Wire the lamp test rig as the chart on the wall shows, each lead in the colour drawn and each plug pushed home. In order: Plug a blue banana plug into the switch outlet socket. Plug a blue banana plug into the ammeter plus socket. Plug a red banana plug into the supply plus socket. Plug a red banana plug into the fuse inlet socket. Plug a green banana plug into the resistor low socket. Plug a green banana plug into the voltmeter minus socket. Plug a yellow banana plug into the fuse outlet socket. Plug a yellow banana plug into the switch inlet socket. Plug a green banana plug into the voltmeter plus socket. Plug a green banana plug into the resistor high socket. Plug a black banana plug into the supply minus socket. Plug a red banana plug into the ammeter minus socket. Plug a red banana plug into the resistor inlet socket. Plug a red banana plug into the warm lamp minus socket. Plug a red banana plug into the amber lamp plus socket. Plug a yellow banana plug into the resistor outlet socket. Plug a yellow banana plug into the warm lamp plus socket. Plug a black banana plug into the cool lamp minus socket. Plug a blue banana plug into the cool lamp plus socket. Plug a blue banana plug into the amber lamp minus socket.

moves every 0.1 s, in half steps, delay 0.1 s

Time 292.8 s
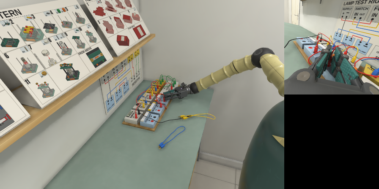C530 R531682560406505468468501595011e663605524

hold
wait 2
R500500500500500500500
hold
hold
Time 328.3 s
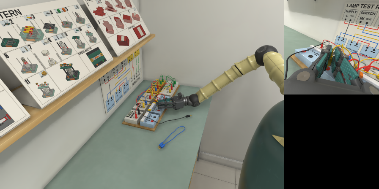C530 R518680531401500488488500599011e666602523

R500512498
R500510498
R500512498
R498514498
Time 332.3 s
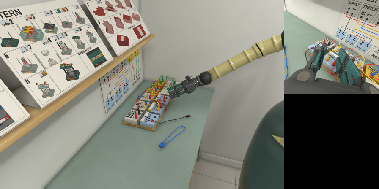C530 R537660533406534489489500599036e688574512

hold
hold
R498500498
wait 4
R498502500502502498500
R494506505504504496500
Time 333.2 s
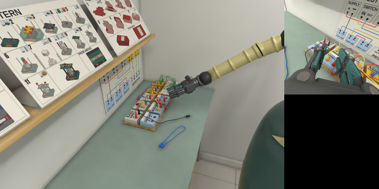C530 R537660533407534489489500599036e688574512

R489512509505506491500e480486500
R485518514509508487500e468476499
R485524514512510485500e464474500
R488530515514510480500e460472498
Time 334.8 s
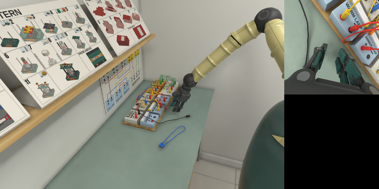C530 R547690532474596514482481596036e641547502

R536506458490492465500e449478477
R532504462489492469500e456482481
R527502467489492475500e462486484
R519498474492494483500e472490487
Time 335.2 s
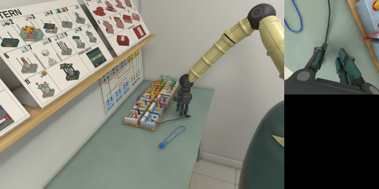C530 R555692524497600506472494596036e631543497

R512498481495496488500e481494490
R507498489495498492500e489498495
Re496500498
hold
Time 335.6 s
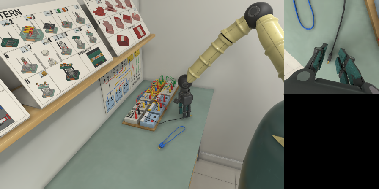C530 R557691520504600502469499595036e629542496

hold
R498498500500500500486
R500502500
R500508500
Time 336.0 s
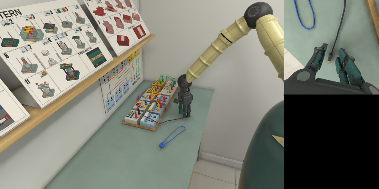C530 R557691520505600501469500595032e629542496

R500510500
R500510500500502500500
R500510500
R500510500
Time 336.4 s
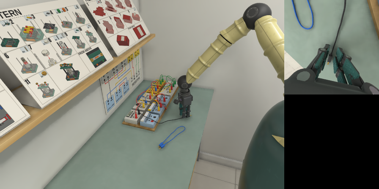C530 R557693520505600501470500595022e628543497

R500510500
R500510500
R500510500
R500510500
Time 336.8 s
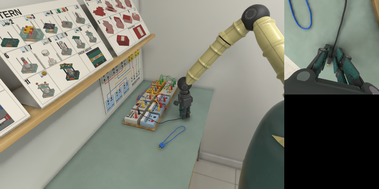C530 R557696520505600501470500595022e626545498

R500510500
R500510498
R500500498
hold
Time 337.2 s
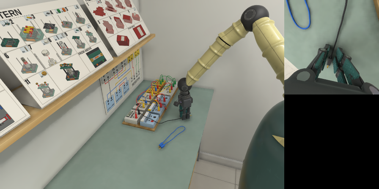C530 R557697521504600502470500595022e626545498

hold
hold
hold
hold
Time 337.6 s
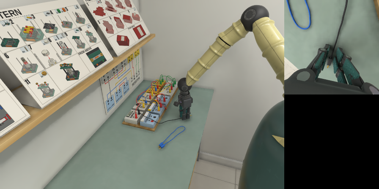C530 R557697520505600501470500595022e626545498

R500500500500500500478
hold
hold
hold
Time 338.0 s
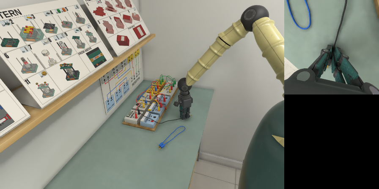C530 R557697520505600501470500595011e626545498

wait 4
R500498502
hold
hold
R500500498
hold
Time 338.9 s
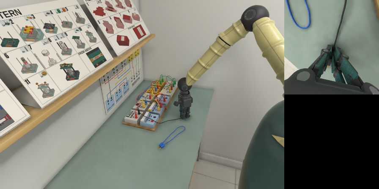C530 R557697521505600501470500595011e627545498

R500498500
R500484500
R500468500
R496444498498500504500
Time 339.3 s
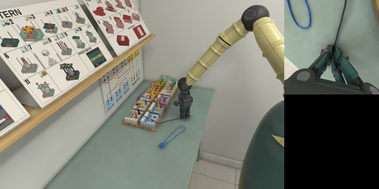C530 R557696521505600501470500595011e627545498

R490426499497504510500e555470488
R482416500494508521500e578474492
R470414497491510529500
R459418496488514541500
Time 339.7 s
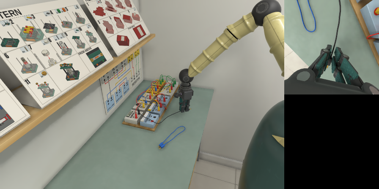C530 R554678521493600499474499597011e645538496

R451426497489518549500
R445442496490518553500
R439456494492518555500e581542524
R437468493494518557500e561542524
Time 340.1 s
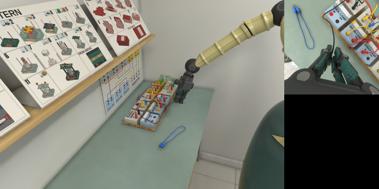C530 R543663520458590495487500599011e665545500

R437474491496518557500
R440482488498520559500
R442488488500520558500
R444496486502518558500e487544528
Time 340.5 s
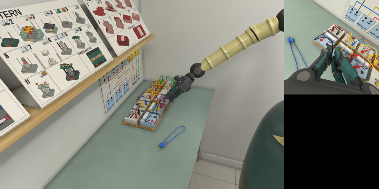C530 R529658518424565501501500600011e670552504

R444504484504518558500e472556535
R446516484506518556500e454572545
R450526483508518553500
R456542483507516546500
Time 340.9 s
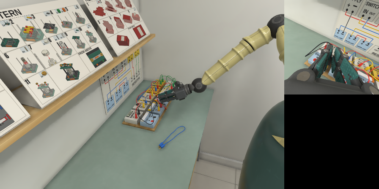C530 R519659515407534512513500599011e664561510

R464558484506512536500
R477560488505508524500
R489556493503504514500
R499546494
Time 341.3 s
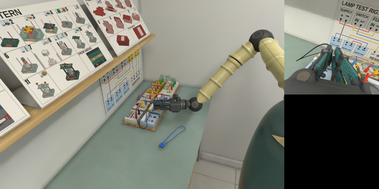C530 R511669513403508523523500597011e651580519

R502532496500500502500
R500516500
R500504500
R500500498
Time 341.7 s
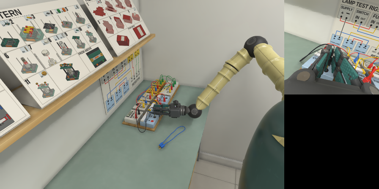C530 R511676512403505523523500597011e648587521

hold
hold
R500504496
R501508494
R502508496
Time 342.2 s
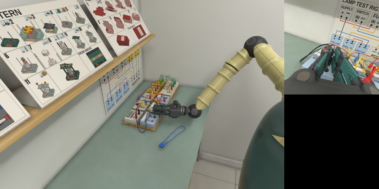C530 R511677512403505523523500597011e647588521

R500508498
R500506498
R500504498
R500504498
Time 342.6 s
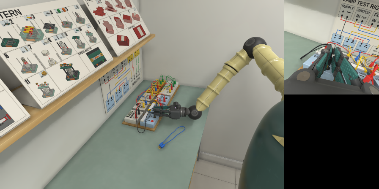C530 R511678511403505523523500597011e647589521

R500506498
R500508498
R500510496
R500510496
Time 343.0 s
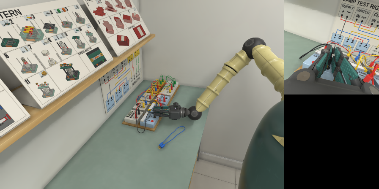C530 R511679512403504523523500597011e646589521

R500512496
R500512496
R500514496
R500514496
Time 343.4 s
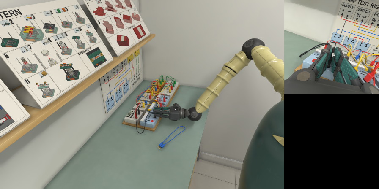C530 R511681511403504523523499597011e645591521

R500514496
R500514496
R500516496
R498500498500500498500
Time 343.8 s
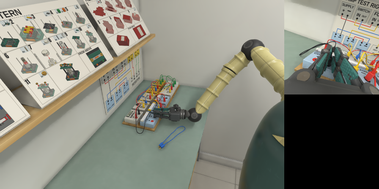C530 R511682511403503524524499597011e645592522

hold
hold
hold
hold
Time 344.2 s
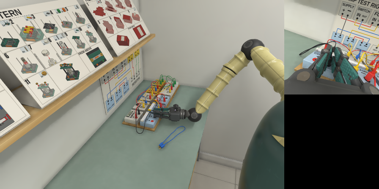C530 R511682511403504524524499597011e645591522

hold
R500500498500500500500
hold
hold
hold
R500500498500500500500
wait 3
R500500500500500500514
R500500500500500500511
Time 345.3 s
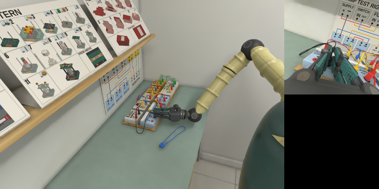C530 R511682511403503524524499597011e645591522

hold
hold
hold
R502498498498500498500
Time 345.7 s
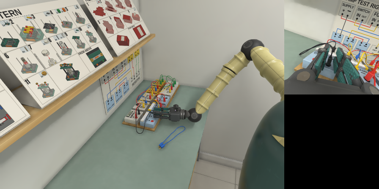C530 R511682511403503524524499597022e645591522

R508498495496498498500
R519494492
R533490490
R547480487499500494500
